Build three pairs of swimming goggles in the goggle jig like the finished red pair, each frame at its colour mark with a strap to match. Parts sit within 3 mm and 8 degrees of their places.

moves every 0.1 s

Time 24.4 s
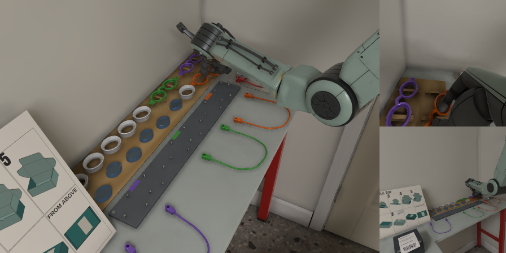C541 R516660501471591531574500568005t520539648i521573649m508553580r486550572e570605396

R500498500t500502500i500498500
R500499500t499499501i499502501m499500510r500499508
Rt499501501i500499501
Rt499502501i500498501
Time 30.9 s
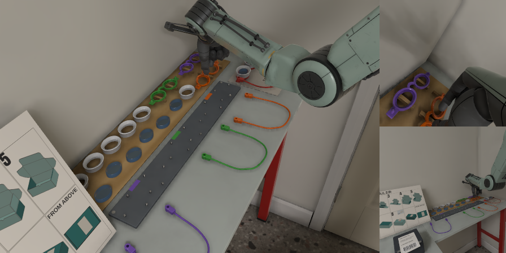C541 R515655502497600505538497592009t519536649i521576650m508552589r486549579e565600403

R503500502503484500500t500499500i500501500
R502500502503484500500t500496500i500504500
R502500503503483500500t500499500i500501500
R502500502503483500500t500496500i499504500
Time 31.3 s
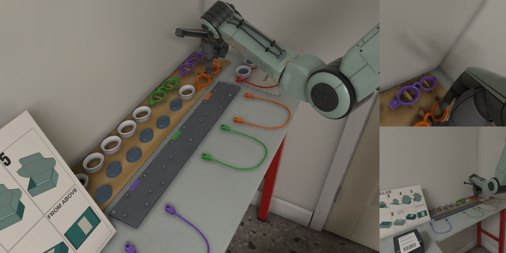C541 R516655503496600508513492599013t519533649i521579650m508552589r486549579e572604399

R503499502503484501500t500499500i499501500
R503500502503484501500t500496500i499504500
R503500503503484500500t501500500i500501500
R502500502503484500500t500497500i499504500
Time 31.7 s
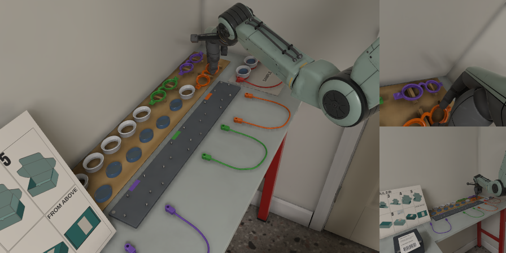C541 R517655505494599511488488599017t519531649i520581650m508552589r486549579e577607397

R502500502503484501500t500499500i500501500
R503500502503484501500t500496500i500504500
R503499502503484500500t500499500i500501500
R503499503502484500500t500497500i499504500
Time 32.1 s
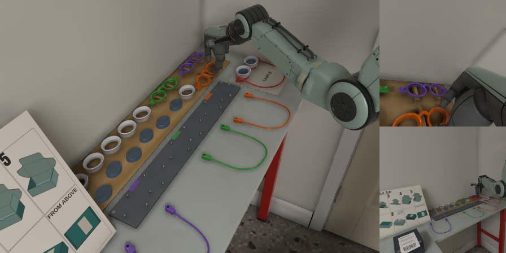C541 R517655506490599514464484592021t519528649i520584650m508552589r486549579e581608396

R503499503502484500500t500499500i499500500
R502499503503484501500t500496500i499504500
R502500503503484501500t500499500i500500499
R503500503503484500500t500496500i500504500
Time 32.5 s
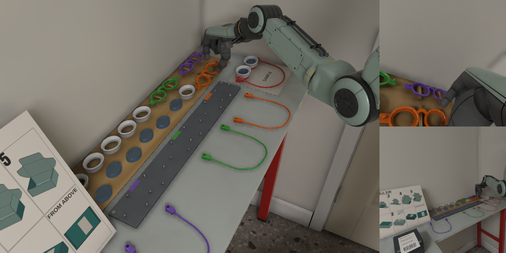C541 R518655507487598515443480579024t519526649i519586650m508552589r486549579e584607398

R503500503502484500500t500499500i500501500
R502502502502487500500t500497500i500503500
R501504501502492500500i500502500
R500504500500496500500
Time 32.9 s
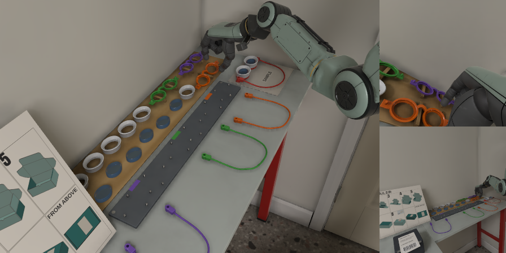C541 R519655508484597516429478567027t519524649i520588650m508552589r486549579e585606401

R500503500
R500503500
hold
hold
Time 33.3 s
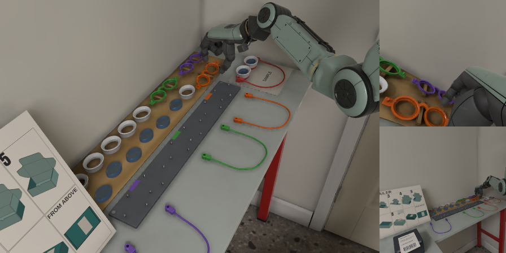C541 R519657508484598515428478566029t519523649i520589650m508552589r486549579e585606402

hold
R500500500
R500501500
R499503501
R499504501
R499505501500499500500
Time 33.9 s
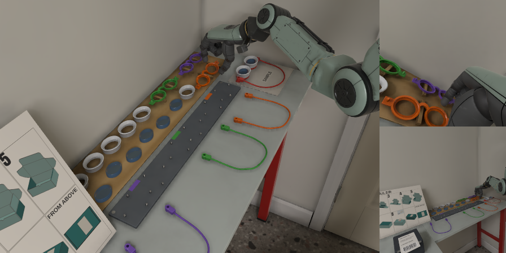C541 R518657508484598515428478566029t519523649i520589650m508552589r486549579e585606402

R499505500
R499504500
R499504501
R499504501
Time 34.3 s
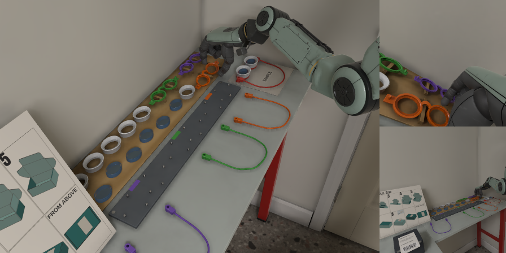C541 R518660508484598515427478565029t519523649i520589650m508552589r486549579e584606403

R499503501
hold
R500501500
R500502500
hold
R500500500
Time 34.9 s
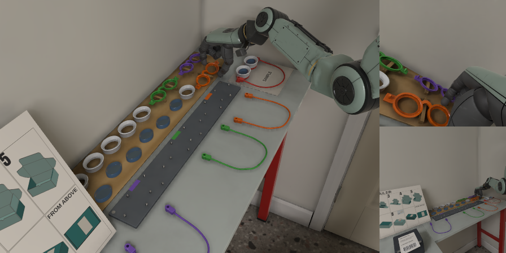C541 R518660509484598515427478565029t519523648i520589650m508552589r486549579e584605404

hold
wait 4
R500500499
R501500499t500504500i500496500m500500499r500500499
R501501499t501508499i501492499m500500496r500500496
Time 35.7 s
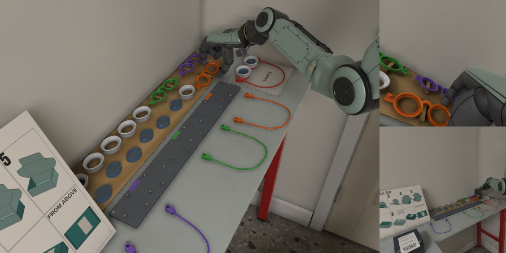C541 R518661508484598515427478565026t519525649i520588650m508552589r487549579e584606403

R501501499t501511498i501490498
Rt501510498i501491498m500500496r500500496
Rm500500496r500500497
Ri500492499m500500496r500500497
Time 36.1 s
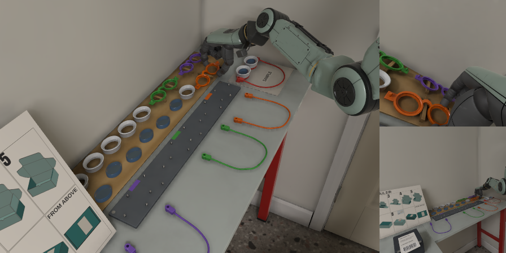C541 R518661508484598515427478565021t520529648i520584649m508552583r487549574e584606403

Rm500500496r500501497
R500499500t500508499m500500496r500501497
R500498500i501491499m500500496r500501497
R500497500
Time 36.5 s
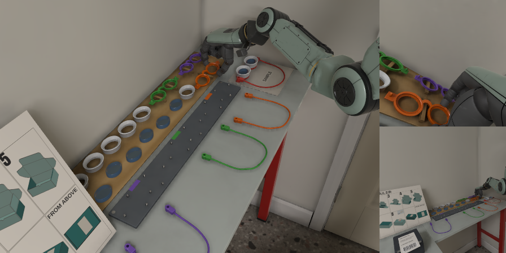C541 R518660508484598515427478565021t520528648i520584650m508553578r486550570e584606403

R500496500t500509498m500501497r500501497
R500495500
R500494499
R500494499
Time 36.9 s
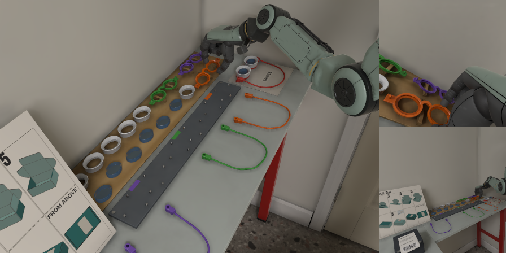C541 R518658508484598515427478565021t519529648i520584650m508553576r486551568e584606403

R500495500
R501496501
hold
hold
hold
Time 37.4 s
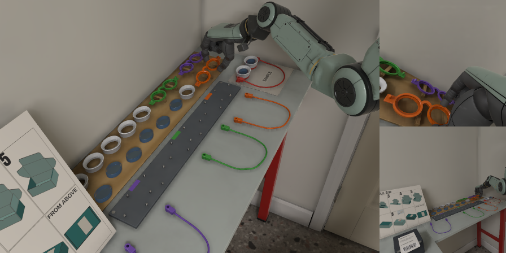C541 R518657508484598515427478565021t519529648i520584650m508553576r486551568e585606403

R502499494497500499500
R505498487494500498500
R507497480492499497500
R509497475490499496500
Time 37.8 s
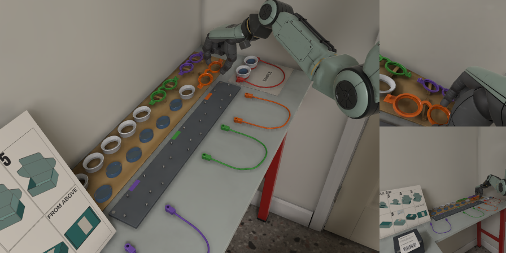C541 R520656504486599509427483566021t519529648i520584650m508553576r486551568e585607401

R508498472489499496500
R507501471490499496500
R504504471491499497500
R501506472493499497500
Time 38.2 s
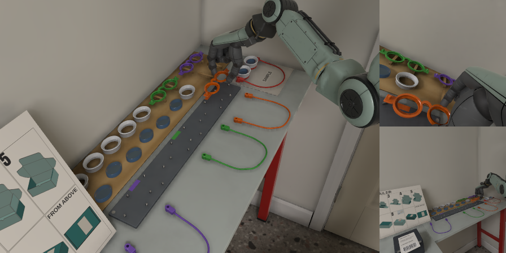C541 R524656489492599493425498566021t519529648i520584650m508553576r486551568e587608396

R500507475495500498500
R499505481496500499500
R500504486497499499500
R500502492498499499500
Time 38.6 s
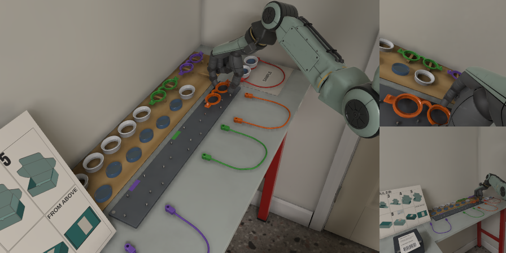C541 R524659481494599488425504566021t519529648i520584650m508553576r486551568e588610391

R499501496
hold
hold
hold
hold
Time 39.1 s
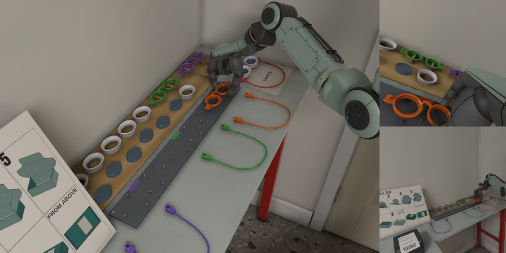C541 R524659479495599486425505566021t519529648i520584650m508553576r486551568e588610391

R500501500501501499500
R500501499503501499500
R500500499505500498500
R500500499506500498500
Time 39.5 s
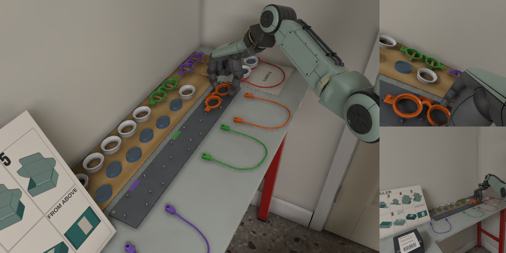C541 R524659479497600492425503566021t519529648i520584650m508553576r486551568e588611389

R499501499505500499500
R499502499503500499500
R499502499
R500502500
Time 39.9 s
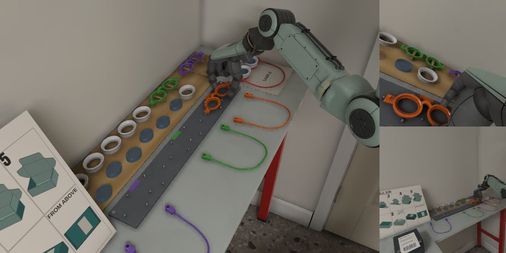C541 R523660479498600495425502566021t519529648i520584650m508553576r486551568e588611387

R500502500t501509499i502490498m500501500r500501500
hold
hold
hold
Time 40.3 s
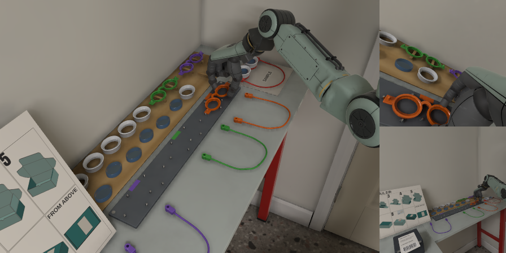C541 R523660479498600495425502567022t519528649i520584650m508554576r486552568e588611387

R500501501
Rt501507499i501493499
Rt500502500i500498500
Rt500499500i500501500
hold
Rt500499500i500501500
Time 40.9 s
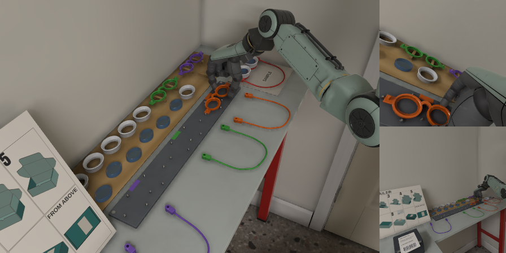C541 R523661479498600495425502567024t519527649i520585650m508554576r486552568e588611387

Rt500499500i500501500
Rt500497500i500503500
Rt500494500i500506500m500499504r500499503
Rt500495500i499507500m500498508r500499506
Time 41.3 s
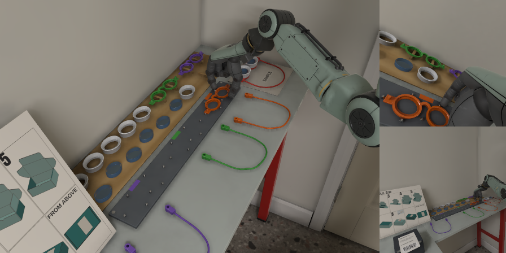C541 R523661479498600495425502566030t519523649i520589650m508554578r487551569e588611387

Rt500497500m500498509r500499506
Ri499501500m500499508r500499507
Ri500499500m500500506r500499506
Ri500498500r500498505
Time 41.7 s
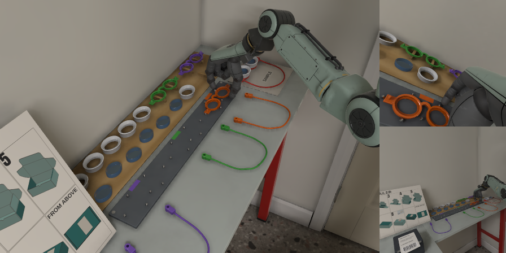C541 R523661479498600495425502566032t519521649i519592650m508552588r487549578e588611387

hold
hold
R501493500
R501485501i500501500m500500501
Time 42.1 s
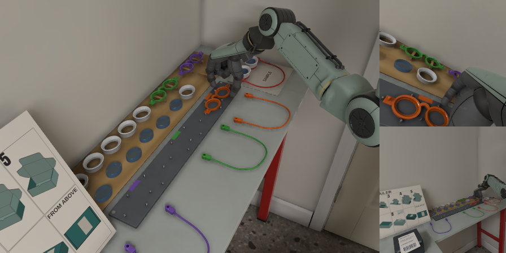C541 R524659479498600495425502566032t519521649i519591650m508552589r487548579e588611387

R499480505500502501500
R496480511499505502500
R494488519497508504500
R492496527496511505500t500499500
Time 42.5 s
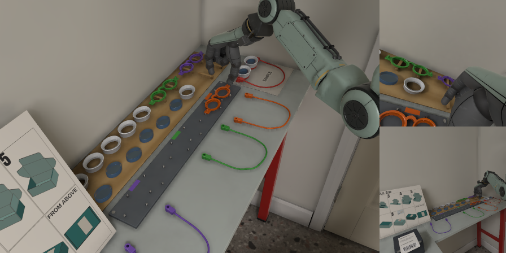C541 R522652486493599493432500573032t519521649i519592650m508552590r487548579e587610392

R491500529496512505500
R491500529496512505500
R492500529496513506500
R492500529497513506500
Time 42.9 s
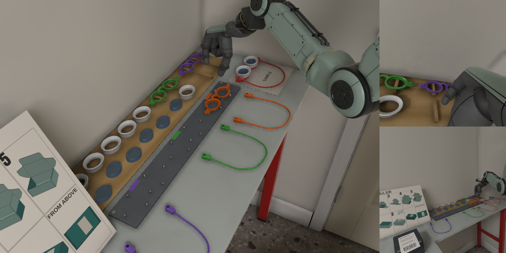C541 R517652499483598488447501585033t519520649i519592650m508552590r487548579e583606402

R492501529497512506500
R493501528497512506500
R492500527497513506500
R491500526497513505500i500501500
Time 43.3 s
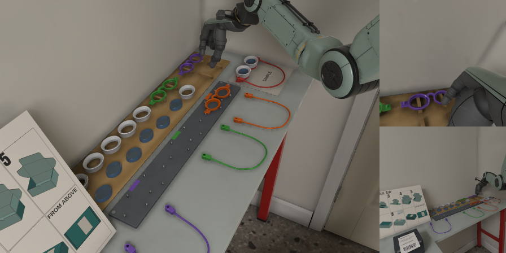C541 R513652511472595487464503593033t519520649i519592650m508552590r487548579e579601411

R491501527497512505500
R491502527498511505500
R492504524498509504500t501499500
R492506518499506502500
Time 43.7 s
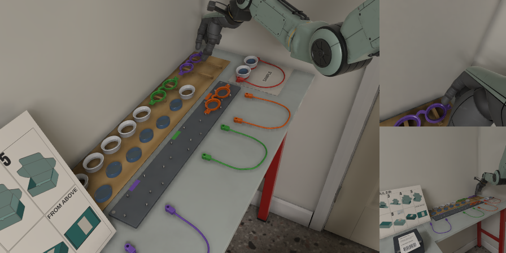C541 R510653521464592487477505597033t519520649i519593650m508552590r487548579e575594420

R494506511500503501500
R495505506
R497503502501501500500
hold
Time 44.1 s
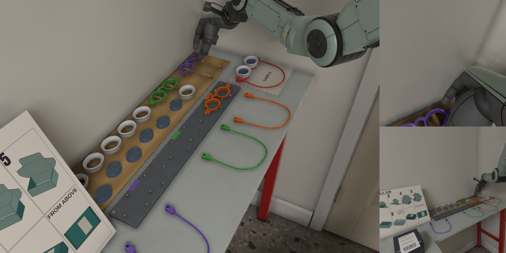C541 R507655525463592488480505598034t520519649i519593650m508552590r487548579e573591424

hold
hold
R500501500
R499502501
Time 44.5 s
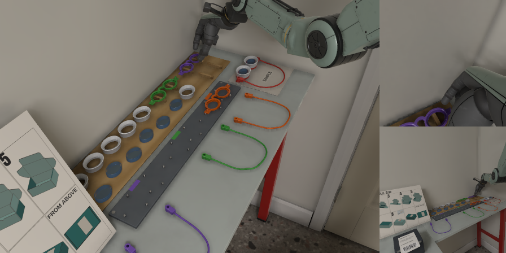C541 R507656525463592488480505598034t520519649i519593650m508552590r487548579e573592423

R498503501501500500500
R498503501
R499504500502501501500
R499504500
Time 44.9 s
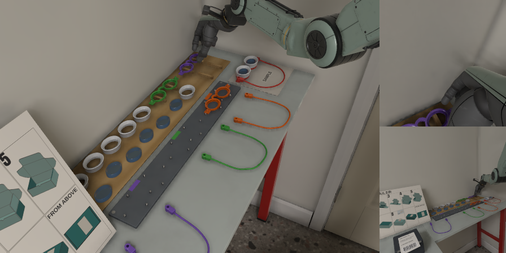C541 R506657525462592490481503598034t520519649i519593650m508552590r487548579e573591423

R499505499
R498504500501500500500
R499505501
R500505500
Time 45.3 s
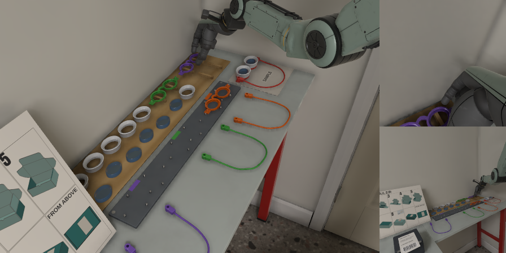C541 R506660525462592491481502598034t520519649i519593650m508552590r487548579e573591423

R500505500
R500504500
R500502500
R500502500
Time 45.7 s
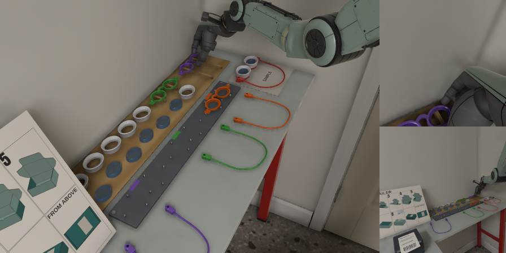C541 R506661525462592491481502598034t520519649i519593650m508552590r487548579e572591424

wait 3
Rt500502500i500498500
Rt500506499i501494499m500500498r500500498
Rt500503500i500497500m500501500r500500501
R501500500t500504500i500495500r500500501
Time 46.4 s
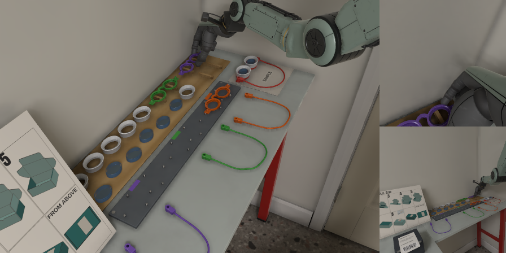C541 R506661526462592491481502598029t520523648i520589650m508552589r487548579e572591424

Rt500503500m500500501
Rt500504500i500495500
Rt500502500i500497500r500500499
Rt500506499i501494499m500500497r500500497
Rt500509498i501490498m500499496r500500496
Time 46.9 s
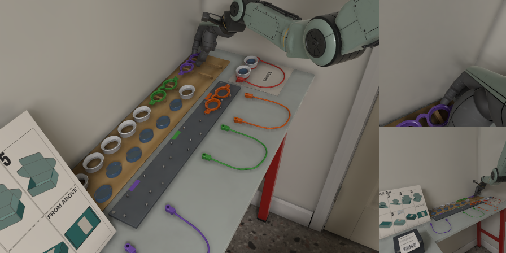C541 R506661526462592491481502598027t520524649i520587650m508552588r487548578e572591424

hold
Rt500511498i501489498m500500496r500500496
R500499499m500500496
R500498499m500500496r500500497
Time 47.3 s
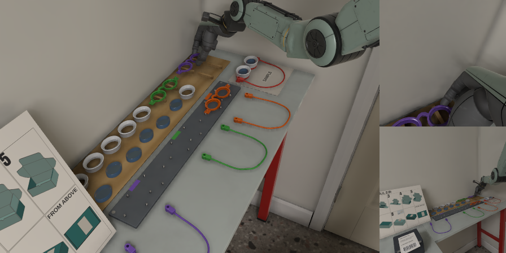C541 R506661525462592491481502598024t520526648i520586650m508552583r487548574e572591424

R500497500m500500496r500501497
R500495500
R501493499m500500496r500501497
R502493499
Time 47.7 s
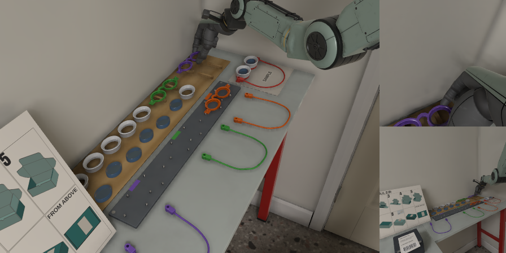C541 R506659525462592491481502598024t520526648i520585650m508552578r487549570e573592423

R504494498m500501497r500501497
R504495498
R503497498
Rt501510499m500501499r500502499
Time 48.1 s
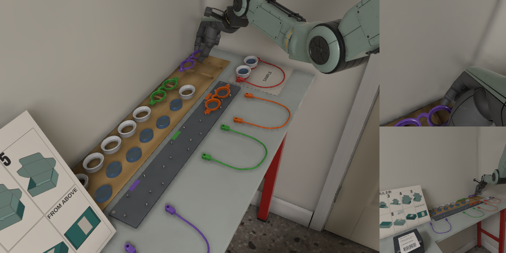C541 R508657524462592491481502598024t520526648i520585650m508553576r487550568e574593421

R500499500
hold
hold
R503499498
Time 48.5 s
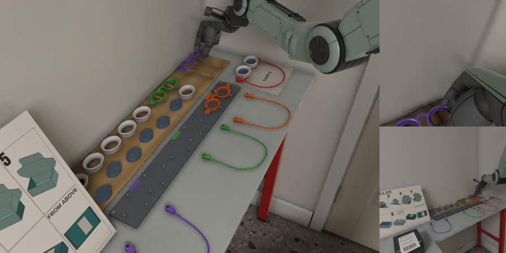C541 R508657524462592491481502598025t520526649i520585650m508554576r486552567e574593421

R507499494499499501500
R512499490499498502500
R516498488499497502500
R518498487499497502500
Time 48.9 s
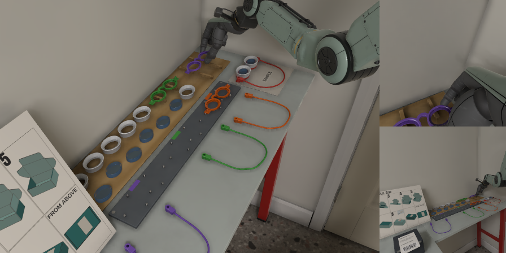C541 R514656520460591489478502597025t520526649i520585650m508554576r486552567e578597417

R517498488498497502500
R514499489498497502500
R511499492
R508500494499499501500
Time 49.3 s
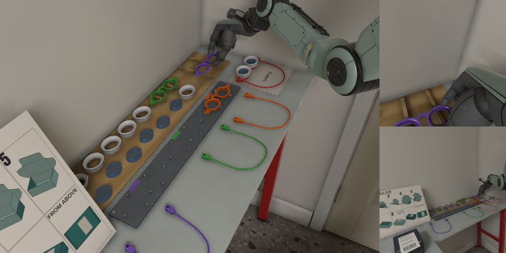C541 R520655515459590486475503597025t520526649i520585650m508554576r486552567e583601412

R505499496
R503500498499499500500
hold
hold
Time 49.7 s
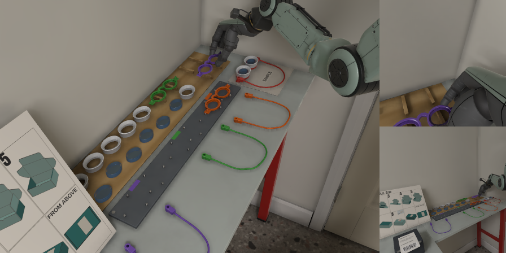C541 R521655515458590485474504596025t520526649i520585650m508554576r486552567e584601412

hold
R501499490
R502498479500499500500
R504498469500499499500
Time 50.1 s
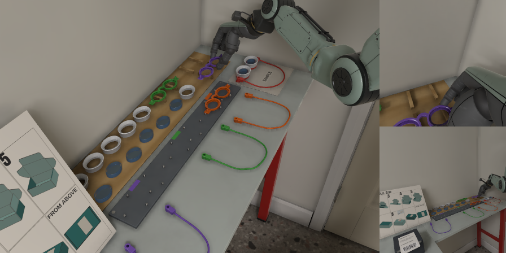C541 R521655508459590485473504596025t520526649i520585650m508554576r486552567e585604408

R505496462499498499500
R504496457
R502496457499498500500
R498497458
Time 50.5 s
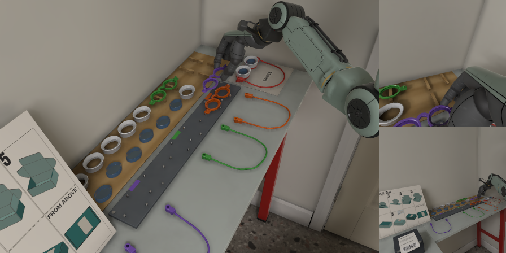C541 R523653490460590484471504596025t520526649i520585650m508554576r486552567e589610392

R494498460499499500500
R488501461
R483502461499499500500
R481501461
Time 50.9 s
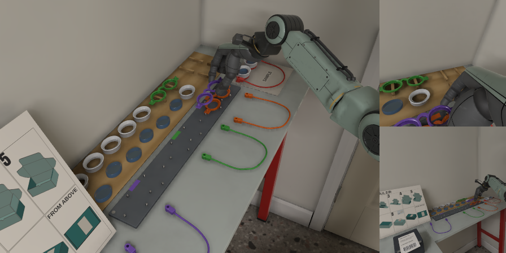C541 R517653472461590483470505595025t520526649i520585650m508554576r486552567e592613378

R480501461
R480502461
R480502461
R480501461
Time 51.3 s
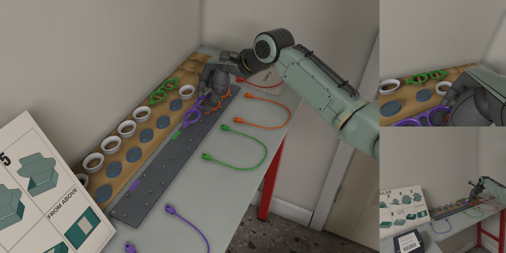C541 R508654455461590483470505595025t520526649i520585650m508554576r486552567e596614369

R480501461
R480501462
R480502463
R481502462
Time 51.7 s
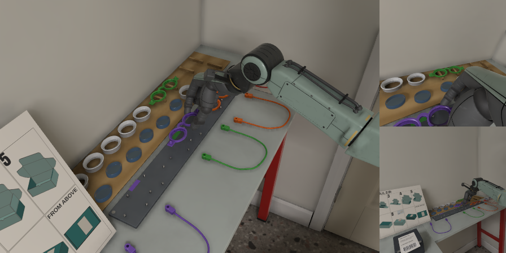C541 R500654440461590483470505595025t520526649i520585650m508554576r486552567e600614364

R481500461
R481500461
R481501460
R480501460
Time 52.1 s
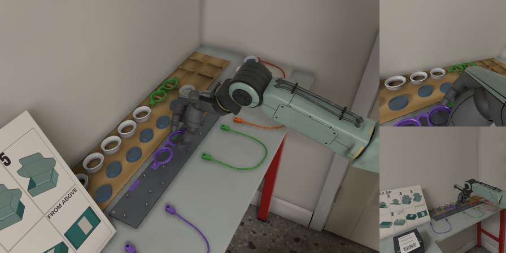C541 R491655420461590483470505595024t520526649i520585650m508554576r486552567e603614362

R479501461
R480502461
R482504463
R485507469
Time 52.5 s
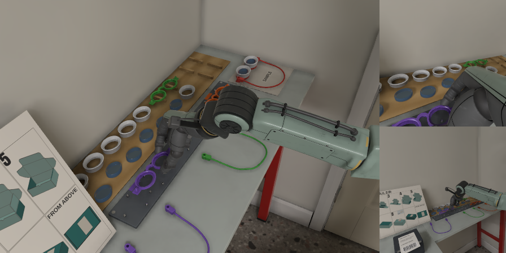C541 R482656403460590483470505595024t520526649i520585650m508554576r486552567e602614364

R489508475
R492506483
R495504490
R498502495
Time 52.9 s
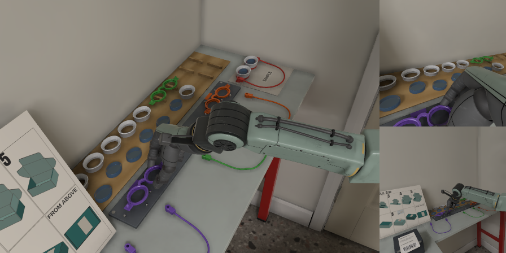C541 R479658396460590483470505595024t520526649i520585650m508554576r486552567e600614364

hold
hold
hold
R499501500
R498501500501500500500
